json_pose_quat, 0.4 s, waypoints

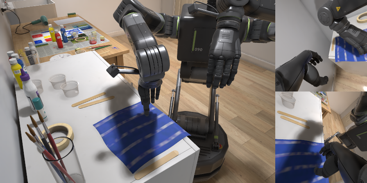R 554 -208 59, 13 5 -99, -95 -29 -13, 51, tips 15 14 125, 21 80 126, 4 80 125, -12 80 122, -27 82 109. L 517 -13 175, -1 0 -100, -99 10 1, 56, tips 15 -13 124, 21 -83 126, 4 -85 125, -12 -83 122, -28 -84 109. Camera 1052 -94 482, -79 -22 -58, -25 97 -4
{"right": {"position": [0.554, -0.208, 0.059], "rotation": [0.058, -0.801, 0.595, -0.035], "gripper": 0.051, "thumb": [0.015, 0.014, 0.125], "index": [0.021, 0.080, 0.126], "middle": [0.004, 0.080, 0.125], "ring": [-0.012, 0.080, 0.122], "little": [-0.027, 0.082, 0.109]}, "left": {"position": [0.517, -0.013, 0.175], "rotation": [0.003, 0.670, -0.742, -0.004], "gripper": 0.056, "thumb": [0.015, -0.013, 0.124], "index": [0.021, -0.083, 0.126], "middle": [0.004, -0.085, 0.125], "ring": [-0.012, -0.083, 0.122], "little": [-0.028, -0.084, 0.109]}}

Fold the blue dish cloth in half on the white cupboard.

{"right": {"position": [0.542, -0.252, 0.064], "rotation": [0.056, -0.638, 0.767, -0.044], "ring": [-0.012, 0.081, 0.122]}, "left": {"position": [0.608, -0.091, 0.145], "rotation": [-0.001, 0.561, -0.828, 0.001], "gripper": 0.051, "thumb": [0.015, -0.014, 0.124], "index": [0.021, -0.080, 0.126], "middle": [0.004, -0.080, 0.125], "ring": [-0.012, -0.080, 0.122], "little": [-0.028, -0.082, 0.109]}}
